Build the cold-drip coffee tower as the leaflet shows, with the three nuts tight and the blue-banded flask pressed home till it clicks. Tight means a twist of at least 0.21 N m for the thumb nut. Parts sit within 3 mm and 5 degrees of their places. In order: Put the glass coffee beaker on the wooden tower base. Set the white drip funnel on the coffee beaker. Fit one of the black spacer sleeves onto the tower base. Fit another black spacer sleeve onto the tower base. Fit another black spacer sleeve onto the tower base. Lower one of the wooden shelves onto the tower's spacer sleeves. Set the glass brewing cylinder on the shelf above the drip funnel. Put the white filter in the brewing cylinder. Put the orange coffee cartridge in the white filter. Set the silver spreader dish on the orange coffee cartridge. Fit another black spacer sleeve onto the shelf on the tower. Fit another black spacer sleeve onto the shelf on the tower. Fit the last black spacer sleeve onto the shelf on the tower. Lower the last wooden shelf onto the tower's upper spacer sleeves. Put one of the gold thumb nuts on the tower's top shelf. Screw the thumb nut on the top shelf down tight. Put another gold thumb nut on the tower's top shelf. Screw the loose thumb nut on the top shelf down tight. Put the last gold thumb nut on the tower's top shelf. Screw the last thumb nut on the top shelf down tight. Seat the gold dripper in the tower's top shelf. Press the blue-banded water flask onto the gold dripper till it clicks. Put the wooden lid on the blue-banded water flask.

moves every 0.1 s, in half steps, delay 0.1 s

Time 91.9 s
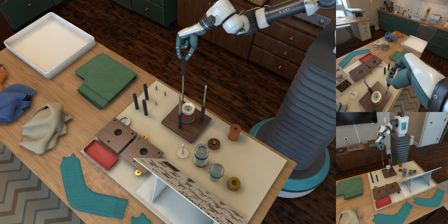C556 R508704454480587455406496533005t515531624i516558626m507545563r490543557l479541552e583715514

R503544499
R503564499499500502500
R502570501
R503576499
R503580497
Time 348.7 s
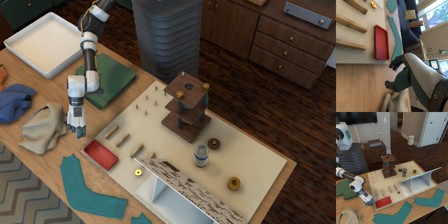C556 R391780417469595496524504403041t515518624i524575625m506575626r490540566l479539559e405719521

B531511501
B537513501
B541515501
B545517502
B548518502
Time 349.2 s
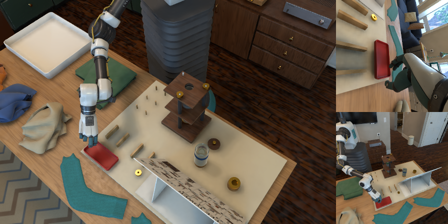C556 R407780404469595496525504403041t515518624i524575625m506575626r490540566l479539559e420719508

B549518502
B550518502
B549517501
B547517501
B544516502
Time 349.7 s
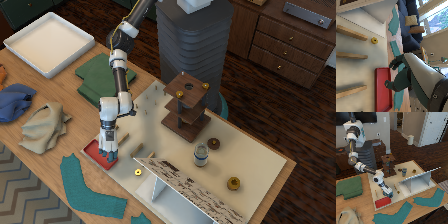C556 R430780386469595496525504403041t515518624i524575625m506575626r490540566l479539559e443719490

B540515502
B534512501
B528510501
B522508501
B515505500
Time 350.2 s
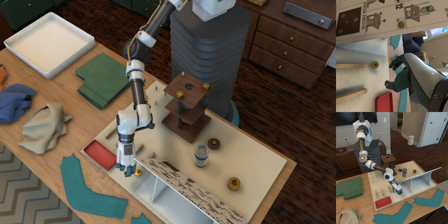C556 R449780371469595496526504403041t515518624i524575625m506575626r490540566l479539559e461719476

B508503500
hold
hold
hold
hold
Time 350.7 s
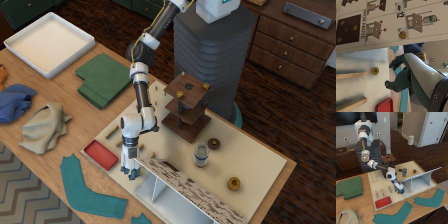C556 R452780369469595496526504403041t515518624i524575625m506575626r490540566l479539559e464719473

hold
R508508502502496488500
R514514504505492476500
R516518507505492472500
R518520507505492472500
